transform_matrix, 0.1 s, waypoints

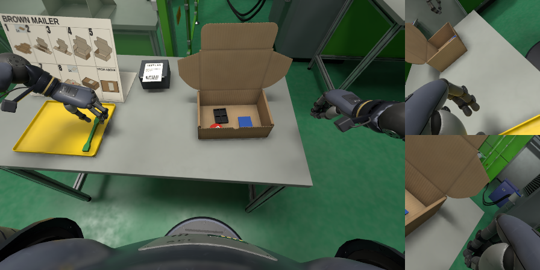R 496 -332 936, 24 5 -97, 94 23 25, 0, tips 14 45 123, 20 52 125, 4 50 125, -13 51 121, -28 53 109. L 460 391 897, 0 -2 -100, -7 100 -2, 32, tips 15 -24 124, 24 -71 125, 6 -71 125, -10 -40 66, -22 -39 59. Camera 118 4 1387, 52 3 -85, 6 -100 0
right matrix: -0.237 0.941 0.242 0.496 0.972 0.231 0.051 -0.332 -0.008 0.247 -0.969 0.936; gripper: 0.000; thumb: 0.014 0.045 0.123; index: 0.020 0.052 0.125; middle: 0.004 0.050 0.125; ring: -0.013 0.051 0.121; little: -0.028 0.053 0.109
left matrix: -0.998 -0.070 0.003 0.460 -0.070 0.997 -0.024 0.391 -0.001 -0.025 -1.000 0.897; gripper: 0.032; thumb: 0.015 -0.024 0.124; index: 0.024 -0.071 0.125; middle: 0.006 -0.071 0.125; ring: -0.010 -0.040 0.066; little: -0.022 -0.039 0.059

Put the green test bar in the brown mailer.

right matrix: -0.227 0.944 0.241 0.497 0.974 0.221 0.049 -0.332 -0.007 0.246 -0.969 0.936; thumb: 0.017 0.059 0.117; index: 0.020 0.043 0.122; middle: 0.004 0.047 0.123; little: -0.028 0.054 0.109
left matrix: -0.999 -0.053 0.002 0.455 -0.053 0.999 -0.007 0.437 -0.001 -0.007 -1.000 0.867; thumb: 0.015 -0.023 0.124; little: -0.021 -0.039 0.059
